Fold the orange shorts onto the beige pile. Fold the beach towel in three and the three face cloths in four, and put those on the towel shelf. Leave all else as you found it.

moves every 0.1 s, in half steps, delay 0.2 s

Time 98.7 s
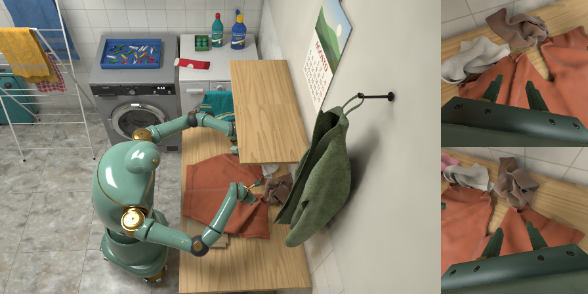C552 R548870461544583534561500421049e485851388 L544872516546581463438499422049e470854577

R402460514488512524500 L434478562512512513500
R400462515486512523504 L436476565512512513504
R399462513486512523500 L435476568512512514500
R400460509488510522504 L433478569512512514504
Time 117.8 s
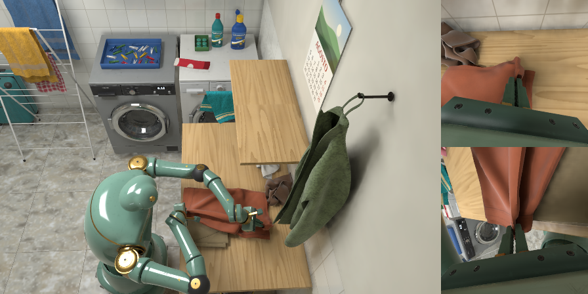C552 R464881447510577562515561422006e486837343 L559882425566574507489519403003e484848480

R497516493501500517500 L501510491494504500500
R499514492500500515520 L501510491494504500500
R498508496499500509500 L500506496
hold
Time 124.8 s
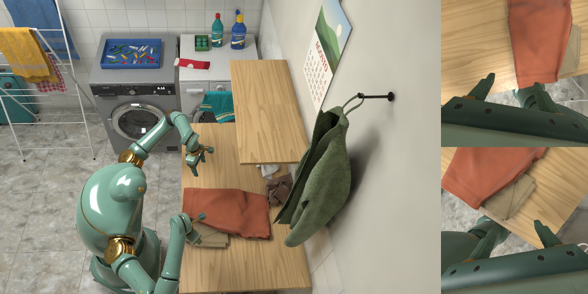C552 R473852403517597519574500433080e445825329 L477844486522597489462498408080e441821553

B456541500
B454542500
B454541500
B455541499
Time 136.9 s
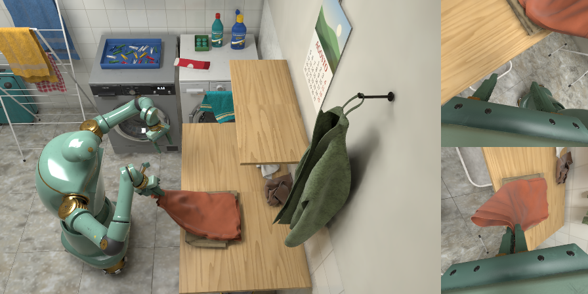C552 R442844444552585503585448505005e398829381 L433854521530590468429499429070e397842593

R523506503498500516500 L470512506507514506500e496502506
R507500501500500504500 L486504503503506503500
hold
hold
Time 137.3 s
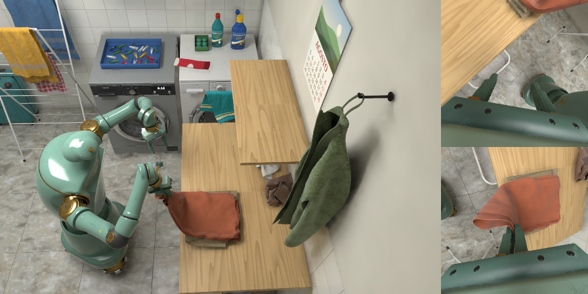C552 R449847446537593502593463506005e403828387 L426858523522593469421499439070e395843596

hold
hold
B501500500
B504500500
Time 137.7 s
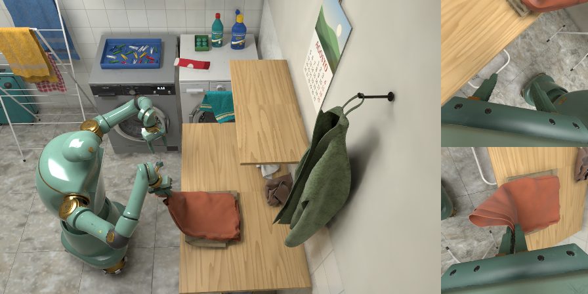C552 R449847446537593502593463505005e403828387 L426858523521593469421498439070e395843596

B507500500
B509500500
B511500500
B513500500
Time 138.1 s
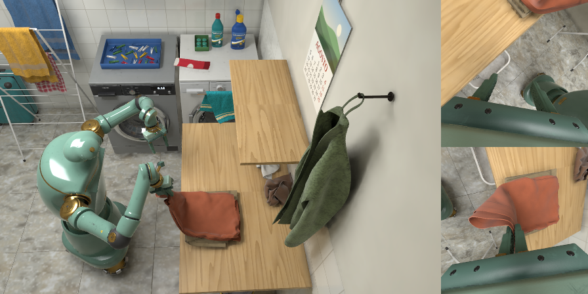C552 R451847446537593502593463505005e404828387 L428858523521593469421498439070e397843596

B515500500
B517500500
B518500501
B519500501
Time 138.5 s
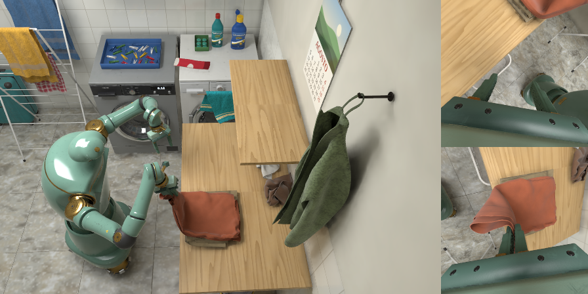C552 R458847446537593502593463505005e411828388 L434858524521593469421498439070e404843596

B520500500
B521500500
B521500500
B520500500
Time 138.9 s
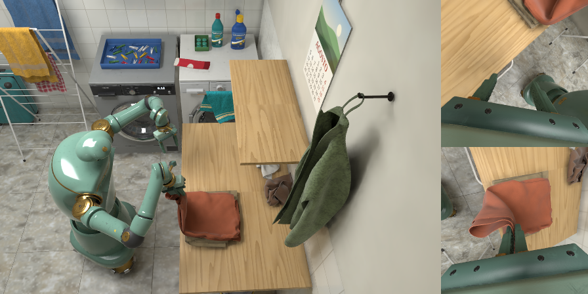C552 R466847447537593502593463505005e420828388 L443858524522593469421498439070e412843597

B521500500
B520500500
B519500500
B518500501
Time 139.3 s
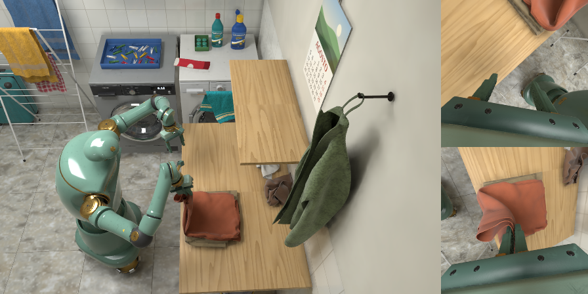C552 R475847447537593502593463506005e429828389 L451858525521593469421498439070e421843597

B516500501
B514500500
B512501500
B510500500
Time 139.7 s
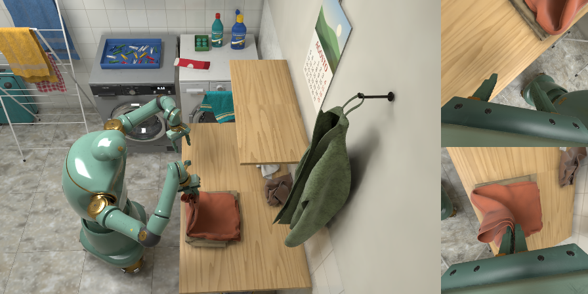C552 R481847448537593502593463506005e434828389 L458858525522593469421498439070e426843598

L498498501 B508500500
B505500500
B502500500
hold
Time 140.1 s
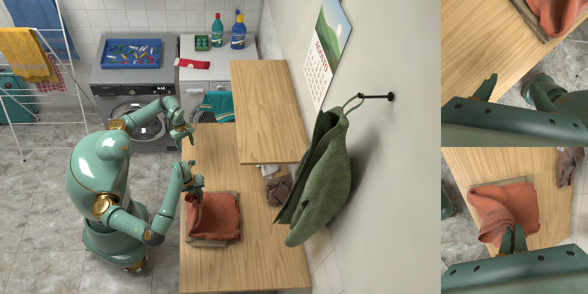C552 R485847448537593502593463506005e439828390 L462858525521593470421498439070e431843598

hold
hold
hold
hold
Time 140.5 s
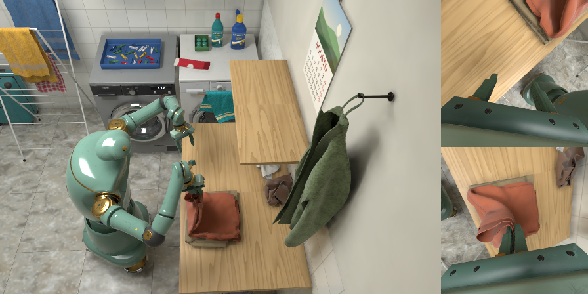C552 R485847448537593502593463506005e439828390 L462858526522593470421498439070e431843598

hold
hold
hold
hold
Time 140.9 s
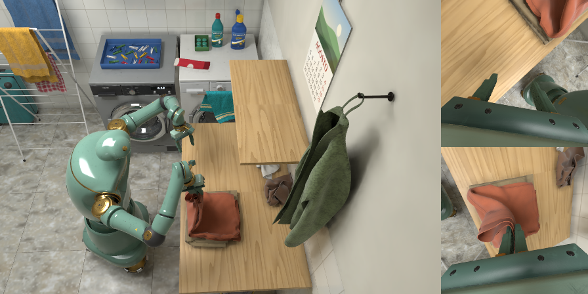C552 R485847448537593502593463506005e439828390 L462858526522593470421498439070e431843598

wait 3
R496498500 B501500500
R493498499 B503500500
R489498500 B505501500
R487498499 B507501500
R482498499 B508501500
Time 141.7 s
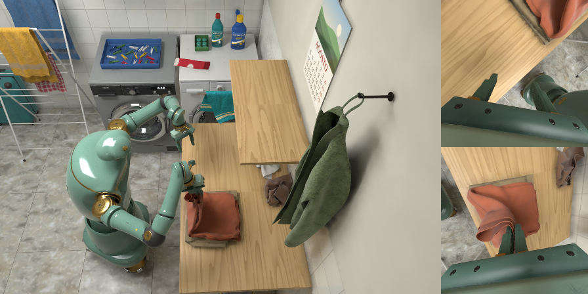C552 R485847448537593502593463506005e439828389 L462858526522593470421498439070e432843598

R479498496 B510501499
R475498497 B512501499
R473498498 B514501500
R471500499 B514501500
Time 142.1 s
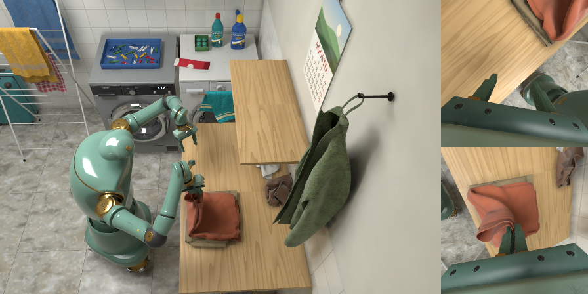C552 R485846448538593502592462505005e442827388 L467858526522593469421498439070e437843599

R469498498 B515501499
R468498496 B516502499
R470498495 B516502500
R469500498 B516501500
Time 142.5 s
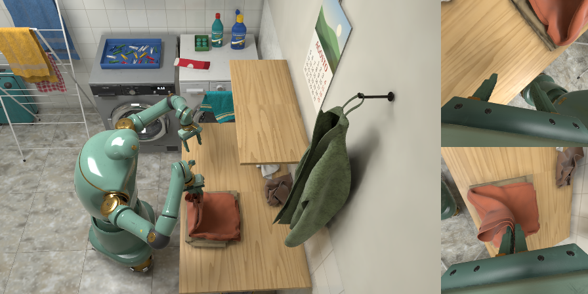C552 R485846448538593502592462505005e445826386 L472858527521593469421498439070e441843599

R468498496 B516501499
R467498494 B516502499
R471498497 B515502499
R473498498 B514501500
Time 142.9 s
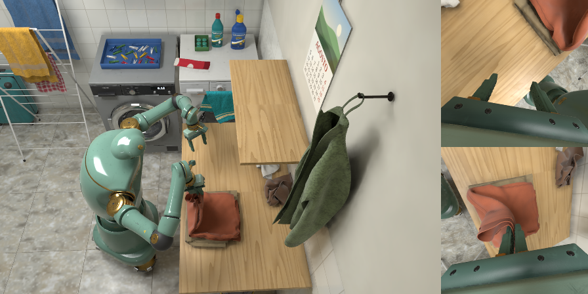C552 R485846448538593502592462505005e448824384 L479858527521593469421498439070e448843600

R473498498 B513501500
R477500497 B511501500
R480498499 B510501499
R482498499 B508501500
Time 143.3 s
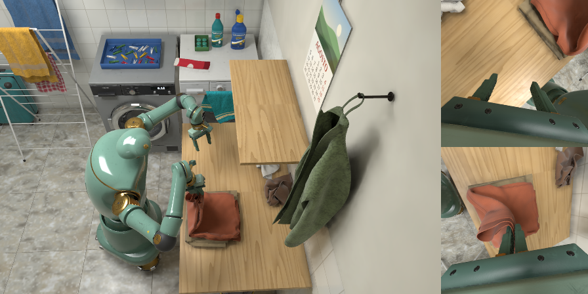C552 R486847448538593502593462505005e451822383 L485858528521593469420498439070e455843601

R488498498 B506501500
R491498499 B504500500
hold
hold
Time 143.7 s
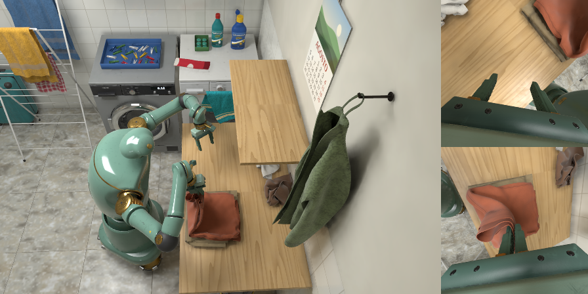C552 R486847448537593502593463505005e453821382 L489858529521593469420498439070e459843601

R497498499500498500500
R498498501
hold
hold
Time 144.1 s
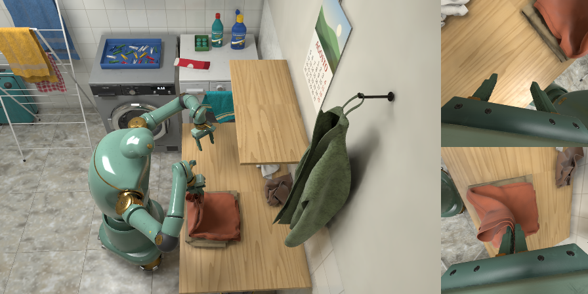C552 R486847448537593502593463506005e454822382 L489858529521593469420498439070e459843601

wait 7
R516514502499500509500 L486500486500506500503
R532530504500500515500 L474500474500512500507
R541538505499500518500 L469500467500516500500
R539536506499500518500 L469498467500516500503
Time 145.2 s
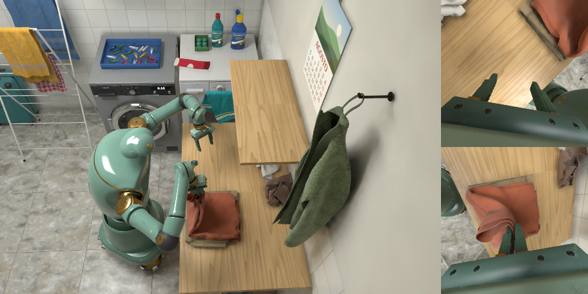C552 R489850448532595502595468506005e456824384 L486858526520593469418498443077e459843600

R537534506499500518500 L467496468500516500500
R536534504499502518500 L469498472500514500500
R536536504499502518500 L479498481500510500500
R536538504501500517500
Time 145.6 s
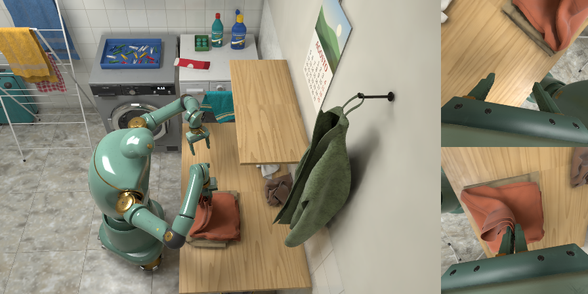C552 R497856450520598501598480506005e460827387 L480858520517593467413499451080e461842598

R536538504500500515500
R535540505500500515500
R535540505500500515500
R533538506500500515500
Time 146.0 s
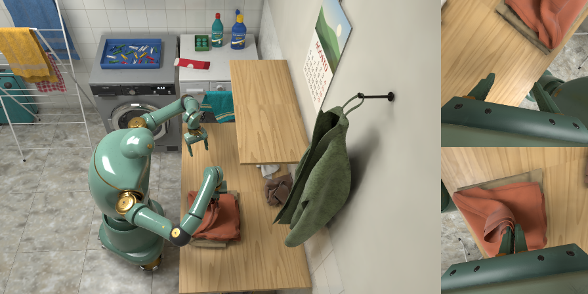C552 R504865451507600500600493506005e466831392 L479858519516593466411499454080e462841596

R528534504500500515500
R520528502499500513500
R516526502498500512500
R516524502500500511500
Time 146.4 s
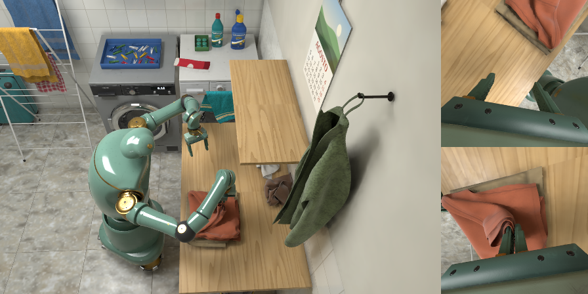C552 R511873452495600500600505506005e470836398 L479858519516593466411499454080e462841596

R516524502500500511500
R514524503498500512500
R509514501499500507500
hold
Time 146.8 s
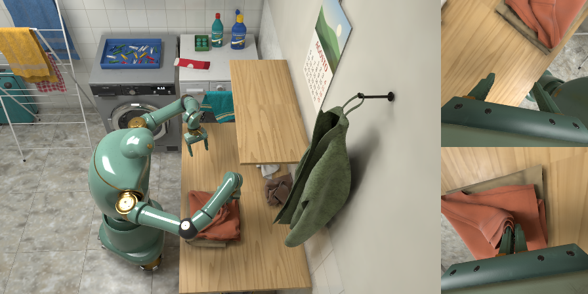C552 R514878452486599499599514506005e473838402 L479858519516593466411499454080e462841596

hold
hold
hold
hold
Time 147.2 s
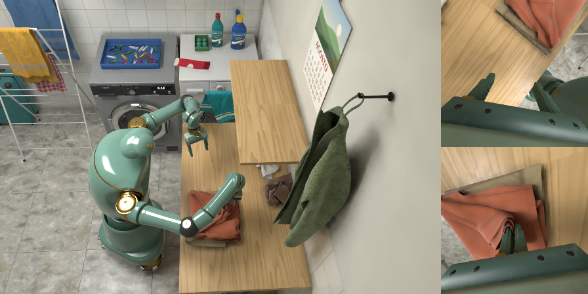C552 R515880452485599499599516506005e474839404 L479858519516593466411498454080e462842596

hold
R500498500
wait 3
R507504501500500500515
R517508504500500500535
R519496503501500497500e509508516
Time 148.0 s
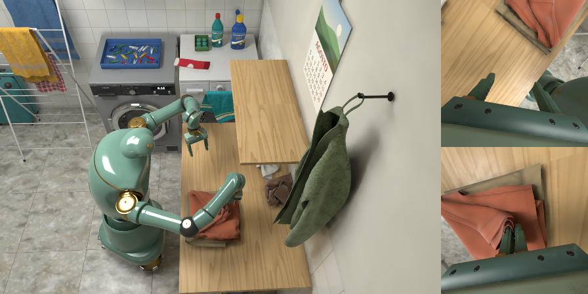C552 R515880452485599499599516506005e474839404 L479858519516593466411498454080e462842596

R513476501501500491505
R501462493500500485500
R493456488501500480505
R489454485500500478500
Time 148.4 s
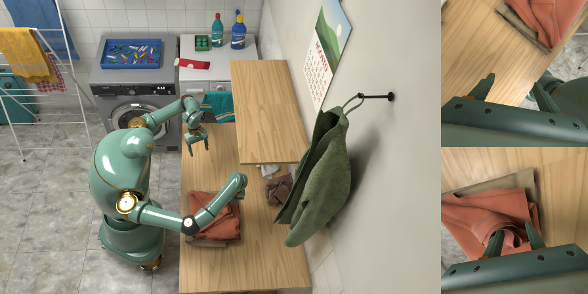C552 R519879453487599499599513506045e475840407 L479858519516593466411498454080e462842596

R486454482501500480507
R474462468506504489500
R459472452513506499507
R448476441517506504500
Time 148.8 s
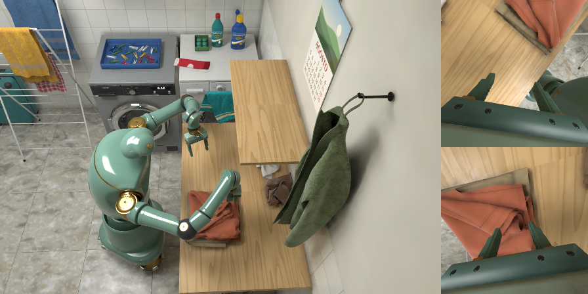C552 R517869450502600500600498506057e471836400 L479858519516593466411498454080e462842596

R445478440517508504506
R448478441517508504500
R452478446515506505500
R468486465510504504500
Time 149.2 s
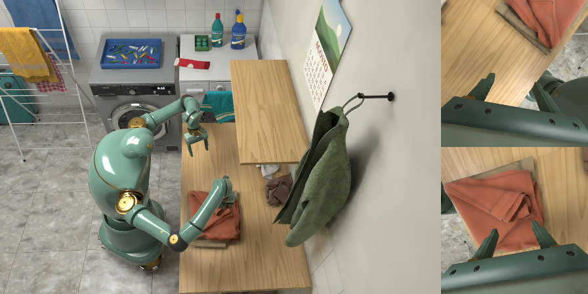C552 R508864439503599510600497501070e462836385 L479858519516593466411498454080e462842596

hold
hold
R500500500
hold
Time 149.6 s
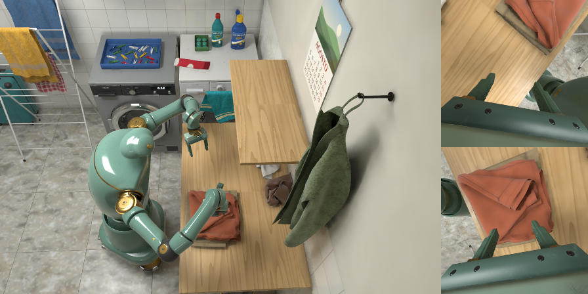C552 R502861431501598518600499497070e455836377 L479858519516593466411498454080e462842596

hold
R489498474504506498505 L512504461503496501495
R479496448506512500504 L524508421503492503491e540492423
R472498432510514498500 L525510399505490502500e543492405
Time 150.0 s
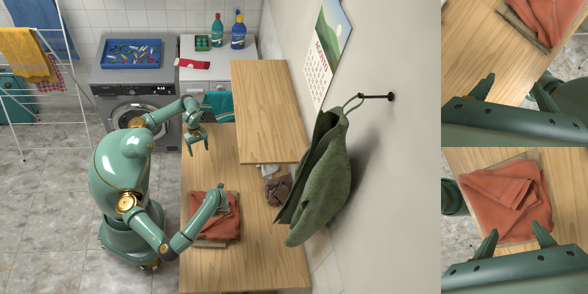C552 R502862431501598518600500497070e453837376 L479858518516593466411498454080e463841594

R472496436510514498500 L524510401503490501496e535492406
R473494440508514499500 L526510405503490501500e528490404
R475494439508514499504 L526510405503490501495e521492403
R473494435510514498500 L526510401503490501500e515494399
